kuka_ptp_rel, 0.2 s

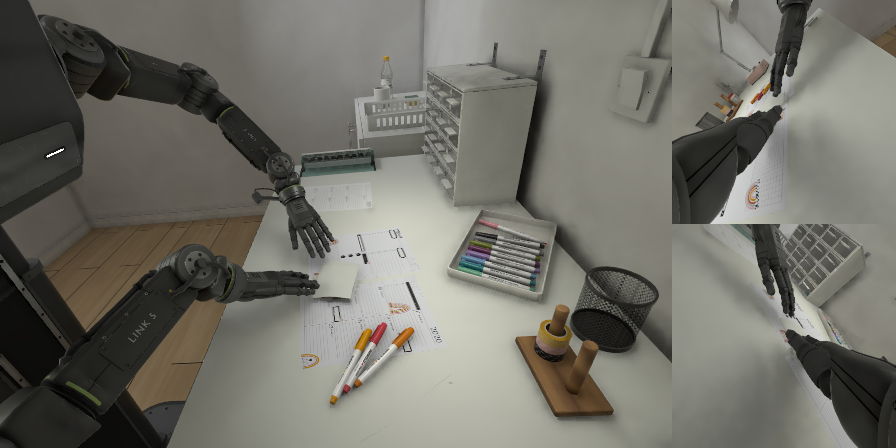R joints 19 16 -73 105 -7 -62 44, 356 87 742, 11 5 -99, 80 59 12, 23, tips 47 87 63, 22 120 81, 4 126 89, -15 122 82, -34 104 70. L joints 34 72 -78 98 -54 21 96, 395 284 742, 10 -11 -99, -45 88 -14, 25, tips 47 -87 62, 22 -120 81, 4 -129 85, -14 -121 82, -34 -104 70. Torso joints 733. Camera 530 -374 1198, -8 86 -51, 99 2 -10

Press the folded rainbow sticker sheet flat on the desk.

R: PTP_REL {A1 0.14, A2 2.57, A3 0.69, A4 4.74, A5 1.42, A6 -2.25, A7 -0.78}
R: GRIP(22.8)
R: SET_middle({middle_x 0.2, middle_y -3.3, middle_z 3.3})
L: PTP_REL {A1 -0.01, A2 3.11, A3 0.94, A4 2.15, A5 1.32, A6 1.18, A7 -0.59}
L: GRIP(24.5)
